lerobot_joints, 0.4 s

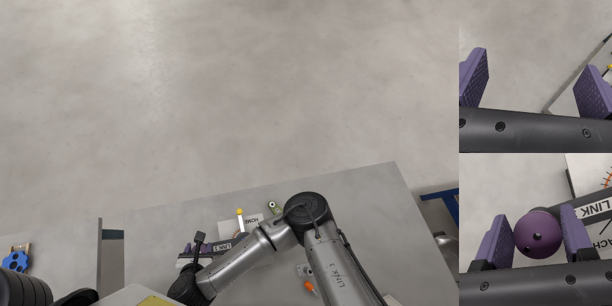R joints 50 -10 -130 117 -164 102 122, 140 92 186, 47 18 -87, 36 -93 0, 51. L joints 71 118 -25 126 -58 69 -7, 282 450 787, 76 -19 -62, -40 -89 -21, 94. Torso joints 625. Base. Head 20 69. Camera 213 19 898, 34 12 -93, 34 -94 0
{"right_j1.pos": 50.4, "right_j2.pos": -10.2, "right_j3.pos": -130.5, "right_j4.pos": 117.3, "right_j5.pos": -163.9, "right_j6.pos": 101.9, "right_j7.pos": 121.5, "right_grip.pos": 54, "left_j1.pos": 70.6, "left_j2.pos": 118.5, "left_j3.pos": -25.3, "left_j4.pos": 125.6, "left_j5.pos": -58.2, "left_j6.pos": 69.1, "left_j7.pos": -6.7, "left_grip.pos": 100, "t1.pos": 625.2, "forward.pos": 0.0, "left.pos": 0.0, "turn_left.pos": 0.0, "pan.pos": 20.1, "tilt.pos": 68.8}

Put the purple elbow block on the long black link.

{"right_j1.pos": 50.5, "right_j2.pos": -10.4, "right_j3.pos": -131.3, "right_j4.pos": 116.6, "right_j5.pos": -163.8, "right_j6.pos": 101.0, "right_j7.pos": 122.2, "right_grip.pos": 44, "left_j1.pos": 70.5, "left_j2.pos": 118.4, "left_j3.pos": -25.2, "left_j4.pos": 125.5, "left_j5.pos": -58.2, "left_j6.pos": 69.1, "left_j7.pos": -6.7, "left_grip.pos": 100, "t1.pos": 624.8, "forward.pos": 0.1, "left.pos": 0.0, "turn_left.pos": 0.0, "pan.pos": 20.2, "tilt.pos": 68.8}
